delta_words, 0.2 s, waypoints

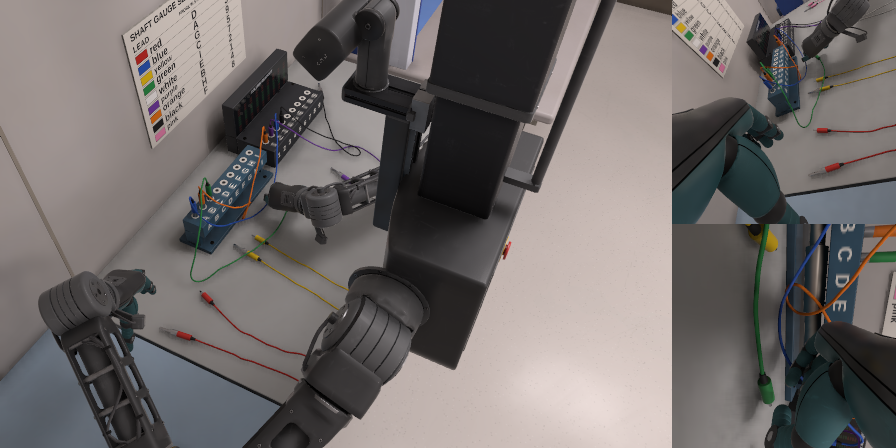R -83 1126 1060, 7 61 79, -100 -1 10, 12, tips 17 28 106, 17 66 108, 6 43 74, -10 40 66. L -314 922 572, 0 100 0, -10 0 -100, 96, tips 15 12 123, 21 -106 124, 4 -106 125, -13 -107 122. Base. Camera 1148, 3 76 65, 100 -3 0

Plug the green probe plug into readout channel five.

R down 13 tipaway 0t500500500i500500500m500500500r500500500 L right 0 B500500500
